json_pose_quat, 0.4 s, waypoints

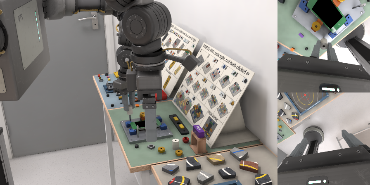R 487 -385 342, 0 0 -100, 0 -100 0, 110. L 396 255 80, 0 0 -100, -70 -72 0, 22. Base. Camera 495 -1078 699, -4 92 -39, 100 2 -5
{"right": {"position": [0.487, -0.385, 0.342], "rotation": [0.000, 1.000, 0.000, 0.000], "gripper": 0.110}, "left": {"position": [0.396, 0.255, 0.080], "rotation": [0.002, -0.927, 0.376, 0.000], "gripper": 0.022}, "base": [0.000, 0.000, 0.000]}

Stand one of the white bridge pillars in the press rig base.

{"right": {"rotation": [0.000, 1.000, 0.000, 0.001]}, "left": {"position": [0.395, 0.255, 0.069], "gripper": 0.000}}
